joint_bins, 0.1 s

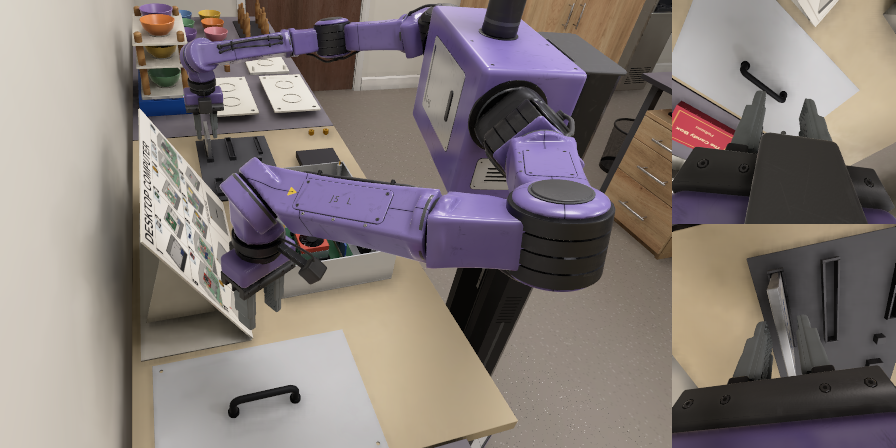R joints 69 40 107 55 -74 -100 -59, 626 -362 66, 0 0 -100, -98 -22 0, 30. L joints 129 72 43 111 -56 -92 13, 458 361 172, 0 0 -100, -73 -68 0, 40. Torso joints 786. Base. Camera 433 861 740, -12 -77 -62, -99 9 8

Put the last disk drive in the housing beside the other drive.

128 128 128 128 128 128 129 0 128 128 128 128 128 128 128 107 128 128 128 128
